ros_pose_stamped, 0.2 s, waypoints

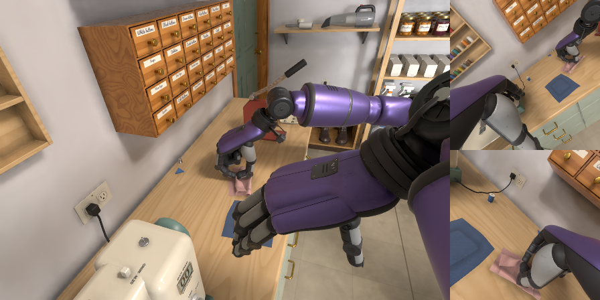R 1081 -393 898, 1 1 -100, 97 23 2, 0, tips 30 69 194, 32 94 196, 11 79 110, -18 75 98, -39 73 89. L 806 -16 1104, 0 0 -100, -100 0 0, 168, tips 26 19 216, 37 -182 218, 7 -183 219, -22 -184 213, -49 -181 180. Camera 796 311 1538, 35 -75 -56, -93 -37 -8
right_pose: {position: {x: 1.0811, y: -0.3928, z: 0.8976}, orientation: {x: 0.619, y: 0.785, z: 0.009, w: 0.002}}
right_gripper: {position: 0.0000}
right_thumb: {thumb_x: 0.0303, thumb_y: 0.0690, thumb_z: 0.1944}
right_index: {index_x: 0.0320, index_y: 0.0940, index_z: 0.1957}
right_middle: {middle_x: 0.0112, middle_y: 0.0786, middle_z: 0.1095}
right_ring: {ring_x: -0.0176, ring_y: 0.0752, ring_z: 0.0978}
right_little: {little_x: -0.0386, little_y: 0.0730, little_z: 0.0890}
left_pose: {position: {x: 0.8058, y: -0.0155, z: 1.1039}, orientation: {x: -0.708, y: 0.707, z: 0.000, w: 0.001}}
left_gripper: {position: 0.1680}
left_thumb: {thumb_x: 0.0264, thumb_y: 0.0186, thumb_z: 0.2162}
left_index: {index_x: 0.0368, index_y: -0.1825, index_z: 0.2183}
left_middle: {middle_x: 0.0070, middle_y: -0.1831, middle_z: 0.2192}
left_ring: {ring_x: -0.0219, ring_y: -0.1839, ring_z: 0.2128}
left_little: {little_x: -0.0490, little_y: -0.1809, little_z: 0.1799}

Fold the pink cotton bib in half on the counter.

right_pose: {position: {x: 1.0842, y: -0.3924, z: 0.8910}, orientation: {x: 0.620, y: 0.784, z: 0.013, w: 0.010}}
right_thumb: {thumb_x: 0.0324, thumb_y: 0.0863, thumb_z: 0.1868}
right_index: {index_x: 0.0350, index_y: 0.0774, index_z: 0.1874}
right_middle: {middle_x: 0.0112, middle_y: 0.0787, middle_z: 0.1096}
right_ring: {ring_x: -0.0183, ring_y: 0.0762, ring_z: 0.0977}
right_little: {little_x: -0.0374, little_y: 0.0722, little_z: 0.0898}
left_pose: {position: {x: 0.8058, y: -0.0156, z: 1.1038}, orientation: {x: -0.708, y: 0.707, z: 0.000, w: 0.000}}
